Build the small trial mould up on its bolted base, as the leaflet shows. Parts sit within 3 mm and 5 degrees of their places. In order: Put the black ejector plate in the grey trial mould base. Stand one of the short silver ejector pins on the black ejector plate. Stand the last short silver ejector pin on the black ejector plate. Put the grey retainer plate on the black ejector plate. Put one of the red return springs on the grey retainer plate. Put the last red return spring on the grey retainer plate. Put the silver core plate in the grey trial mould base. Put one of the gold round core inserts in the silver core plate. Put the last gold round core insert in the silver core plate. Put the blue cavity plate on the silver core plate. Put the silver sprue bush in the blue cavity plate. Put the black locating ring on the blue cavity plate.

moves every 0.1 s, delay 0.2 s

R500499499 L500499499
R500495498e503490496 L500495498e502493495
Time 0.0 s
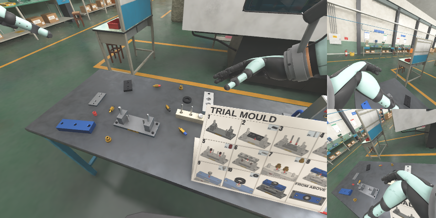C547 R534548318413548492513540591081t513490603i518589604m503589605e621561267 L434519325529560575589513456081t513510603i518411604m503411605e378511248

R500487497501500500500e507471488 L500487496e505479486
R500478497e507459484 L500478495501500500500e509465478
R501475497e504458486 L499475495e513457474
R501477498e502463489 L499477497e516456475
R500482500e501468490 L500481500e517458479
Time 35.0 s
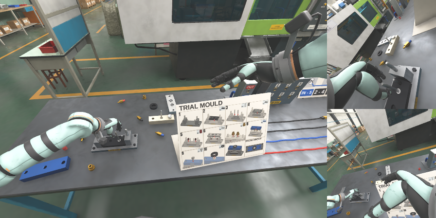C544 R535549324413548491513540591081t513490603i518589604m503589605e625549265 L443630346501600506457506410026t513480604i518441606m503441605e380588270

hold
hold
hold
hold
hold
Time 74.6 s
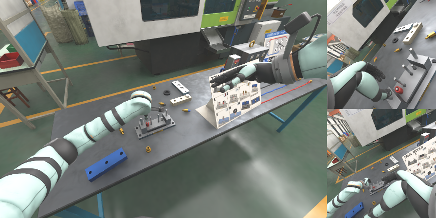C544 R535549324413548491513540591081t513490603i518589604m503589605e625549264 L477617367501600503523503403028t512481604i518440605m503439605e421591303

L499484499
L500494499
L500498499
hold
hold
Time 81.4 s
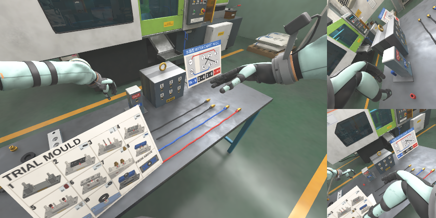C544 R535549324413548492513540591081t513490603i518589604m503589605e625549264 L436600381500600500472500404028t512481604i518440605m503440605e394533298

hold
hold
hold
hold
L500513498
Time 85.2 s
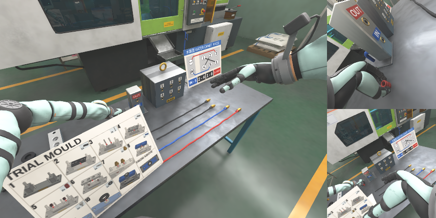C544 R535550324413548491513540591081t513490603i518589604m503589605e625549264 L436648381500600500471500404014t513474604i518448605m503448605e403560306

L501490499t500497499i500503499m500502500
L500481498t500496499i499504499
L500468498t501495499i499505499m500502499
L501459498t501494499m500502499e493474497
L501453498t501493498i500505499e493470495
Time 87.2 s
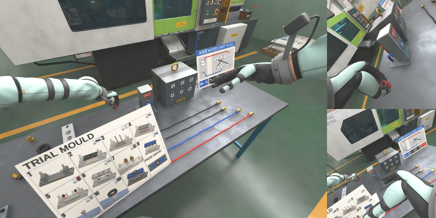C544 R535550324413548491513540591081t513490603i518589604m503589605e624549264 L436618381500600500471500404012t513474604i518449605m503450605e396541301

Lt501493498m500502499 B497514567
Li499505498m500503499 B497515573
B497515576
B497515577
B497516578
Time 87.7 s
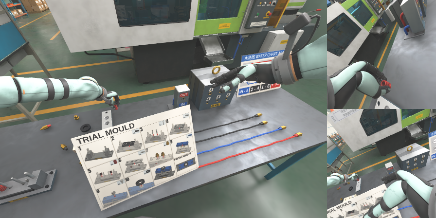C544 R535550324413548491513540591081t513490603i518589604m503589605e625549264 L436618381500600500471500404011t513473604i518449605m503450605e396541301

B497516577
B497515574
B498514571
B498513565
B498512557
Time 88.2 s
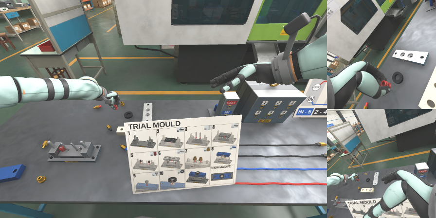C544 R535550324413548491513540591081t513490603i518589604m503589605e625549264 L436618381500600500471500404011t513473604i518449605m503450605e396541301

B498510549
B498508541
B499506531
B500504521
B500502510
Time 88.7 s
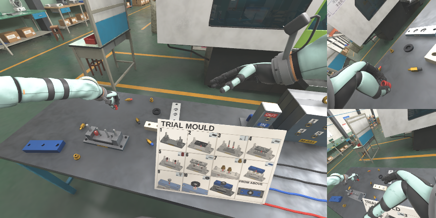C544 R535550324413548491513540591081t513490603i518589604m503589605e626549264 L437618381500600500471500404011t513473604i518449605m503450605e397541301

hold
hold
hold
Lt500493498i500504499
hold
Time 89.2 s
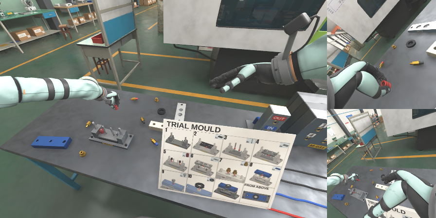C544 R535550324413548491513540591081t513490603i518589604m503589605e625549264 L436618381500600500471500404011t513473604i518449605m503450605e396541301

hold
hold
hold
L502499487500499500500
L503499474500498500500
L504500464500496500500i500505499
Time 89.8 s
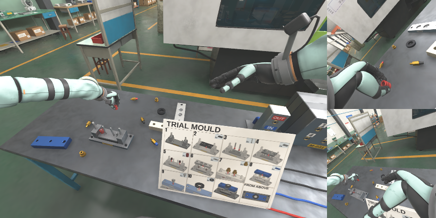C544 R535550324413548491513540591081t513490603i518589604m503589605e625549264 L436618380500600500471500404011t513473604i518449605m503450605e395540300

L505502457500494500500t500491498m500503499
L505504455500494500500t500490497i499506498
L505507457500494500500m500504499
L504513466499495500500t500492498
L503519476499497500500t501494498i500504499m501503499
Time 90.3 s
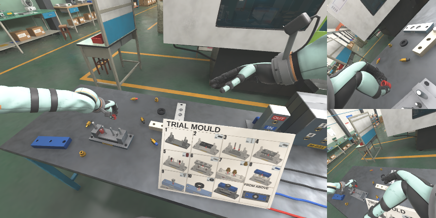C544 R535550324413548491513540591081t513490603i518589604m503589605e625549264 L438620360500600501480501402010t512473604i518449605m503450605e386539291

L502520487t501496499i500503499
L501518495t500497499i500502500m501502499
L500510499
hold
Lt500496499
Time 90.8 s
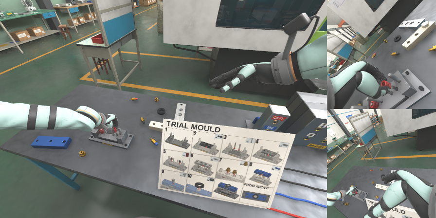C544 R535550324413548491513540591081t513490603i518589604m503589605e625549264 L440630351500600500484500401012t512474604i518449605m504450605e385545291

hold
L500499499
hold
hold
hold
L501498499501500499500
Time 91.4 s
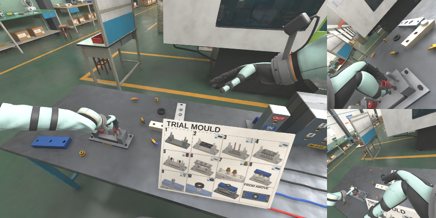C544 R535550324413548491513540591081t513490603i518589604m503589605e625549264 L440630351500600500484500401012t512474604i518449606m504450605e385545291

L502499500501500498500t501496499
L501503500501500498500
L500507499
L500511499
L500513499e505507506
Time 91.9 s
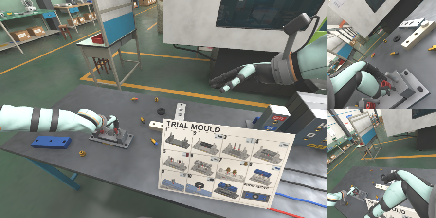C544 R535550324413548491513540591081t513490603i518589604m503589605e625549264 L440632352502600501484502401012t513474604i518449606m504450605e385547291

L500512499
L500509499
L500505499
hold
hold
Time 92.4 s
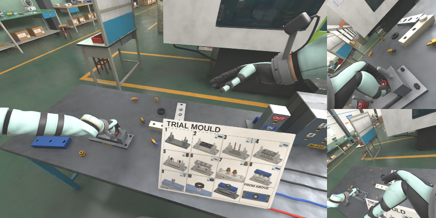C544 R535550324413548491513540591081t513490603i518589604m503589605e625549264 L440638352502600501484502401012t513474604i518449606m504450605e386550293

hold
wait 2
Lt500497499i500502499m500501499
L500498499t500499500i500501500m500501500
Lt500501500i500499500m500499500
Lt500501500i500498500m500499500
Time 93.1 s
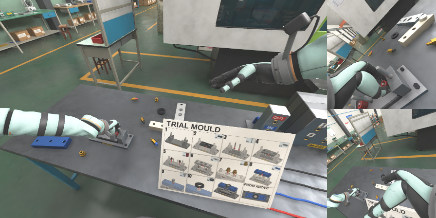C544 R535550324413548491513540591081t513490603i518589604m503589605e625549264 L440638352502600501484502401012t513474604i518449605m504450605e386550293

Lt500502500i500498500m500498500
L500497499t500503500i500497500m500497500
L500489499t500506500i500493500m500493500
L500480499i500493500m500492500
L500468498
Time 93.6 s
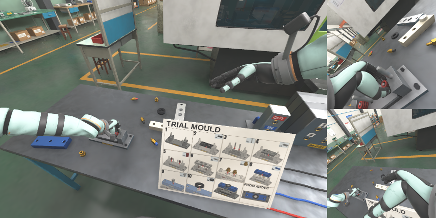C544 R535550324413548491513540591081t513490603i518589604m503589605e625549264 L440636352502600501484502401020t513478604i518445606m504446605e386549293

L501457498
L500452499
L500452499
L500459499
L501470499e500483494
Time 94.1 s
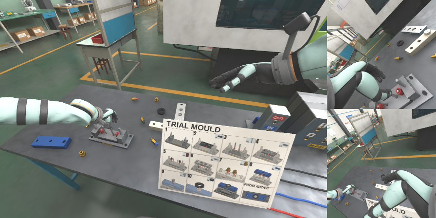C544 R535550324413548491513540591081t513490603i518589604m503589605e625549264 L440615351502600502484502401029t512481604i518440606m504440605e383537287

L500484500
hold
L500498499
hold
hold
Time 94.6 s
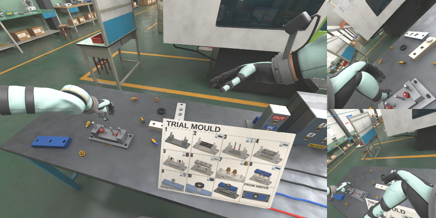C544 R535549324413548491513540591081t513490603i518589604m503589605e625549264 L440607351502600501484502401029t512482604i518440606m504440605e382532285

L500499500500501501500
L501498504501505503500e501506504
L503498510502509505500e503508507
L504498515503513507500e503513509
L504498520504518509500e503519510
Re500502501 L504497523505521511500e504521510
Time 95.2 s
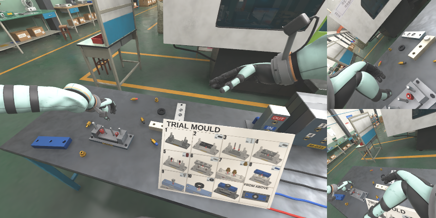C544 R535550324413548491513540591081t513490603i518589604m503589605e625549265 L441607356495600504471502404029t512482604i518440606m504440605e383536287

L502498524505522511500e504526510
L499497526506523511500e503530508
L494499525507523510500e502534505
L488502524508522509500e501536502
L482503522509520508500e501536499
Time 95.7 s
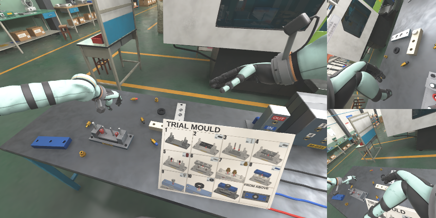C544 R535550324413548492513540591081t513490603i518589604m503589605e625549264 L441606371480596519434501425029t512482604i518440606m504440605e385550292

L477506519508517507500e500536495
L473507515508514506500e500532494
L472509511508512505500e500528493
L474508507506509504500e500523493
L480507504505506503500e500517493
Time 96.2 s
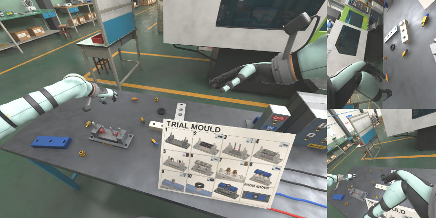C544 R535550324413548491513540591081t513490603i518589604m503589605e625549264 L428610382478589539414501449029t513482604i518440606m504440605e384568289

L487505502504503502500e500511495
L494501500e501505499
L498499499500500501500
hold
hold
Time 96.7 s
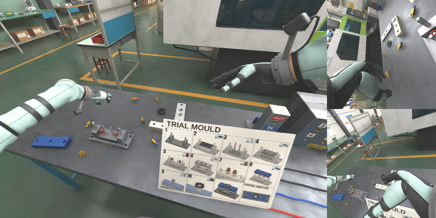C544 R535550324413548492513540591081t513490603i518589604m503589605e625549264 L421613383478587544411501454029t513482604i518440606m504440605e384573287

hold
B500501497
B499502488
B499504476
B498506464
B498508453
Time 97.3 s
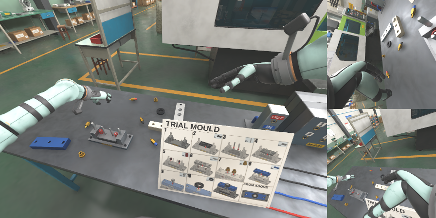C544 R535550324413548491513540591081t513490603i518589604m503589605e625549263 L421613383478587544411501454029t513482604i518440606m504440605e385572288

B497510444
B497512436
B497513430
B497513426
B497513425
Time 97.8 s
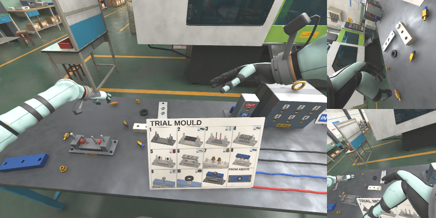C544 R535550324413548492513540591081t513490603i518589604m503589605e625549261 L421613383478587544411501454029t513482604i518440606m504440605e385572290

B497513425
B497513427
B497512432
B497511438
B497509446
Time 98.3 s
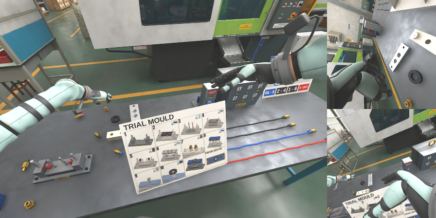C544 R535550324413548492513540591081t513490603i518589604m503589605e625549261 L421613383478587544411501454029t513482604i518440606m504440605e385572289

B498507456
B499506467
B499504479
B499502491
hold
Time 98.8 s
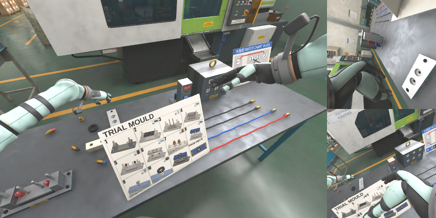C544 R535550324413548492513540591081t513490603i518589604m503589605e625549264 L421613383478587544411501454029t513482604i518440606m504440605e384573287

hold
hold
hold
L500514499t500505500i500495500m500495500
L500530499t500510500i500490500m500490500
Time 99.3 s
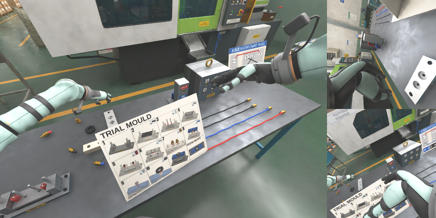C544 R535550324413548491513540591081t513490603i518589604m503589605e625549264 L421613383478587544411501454029t513482604i518440606m504440605e384572287

L499541500t500515500i500485500m500485500
L499546500t500517500i500484500m500484500
L500540499
L500529498
L500515498
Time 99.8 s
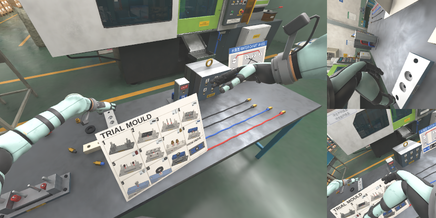C544 R535550324413548491513540591081t513490603i518589604m503589605e625549264 L421635384478587544411501454066t512500605i518421606m504422605e389583286

hold
L500499499
hold
hold
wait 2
L501497499
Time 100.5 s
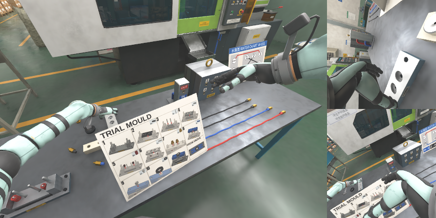C544 R535550324413548491513540591081t513490603i518589604m503589605e625549264 L421639384478587544411501454070t512503604i518420606m504420605e390586286

L501497500
hold
hold
hold
L501507498
L500516498
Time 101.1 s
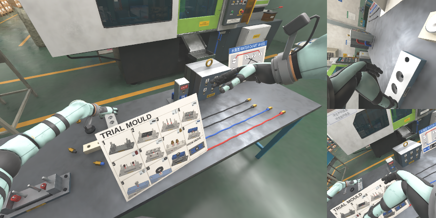C544 R535550324413548491513540591081t513490603i518589604m503589605e625549264 L421639384478587544411501454070t512503604i518420606m504420605e390586286

L500519499
L500517499
L500514499
L501510499
L500504499
